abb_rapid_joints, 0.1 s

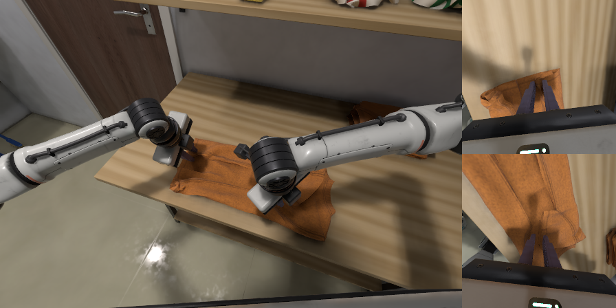R joints 81 28 -102 122 65 -100 62, 370 -155 814, 20 -31 -93, 52 -77 37, 20. L joints 60 33 -72 101 49 -77 -45, 537 101 807, 39 -14 -91, 86 -31 41, 20. Torso joints 332. Base. Head -3 52. Camera 146 -4 1294, 62 -3 -78, -5 -100 0
T_ROB_R: MoveAbsJ [81.2,28.2,-102.1,121.9,64.6,-99.9,61.9], vmax, fine, tool0;
T_ROB_R: g_MoveTo 20.1;
T_ROB_L: MoveAbsJ [60.0,33.4,-72.5,101.5,49.0,-77.1,-45.5], vmax, fine, tool0;
T_ROB_L: g_MoveTo 19.8;
Set_torso [331.9];
Set_base [0.0,0.0,0.0];
Set_head [-3.0,51.6];

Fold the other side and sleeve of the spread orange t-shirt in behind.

T_ROB_R: MoveAbsJ [80.8,28.9,-101.0,122.9,65.5,-99.1,62.2], vmax, fine, tool0;
T_ROB_L: MoveAbsJ [60.0,33.9,-72.3,102.1,49.8,-77.7,-45.5], vmax, fine, tool0;
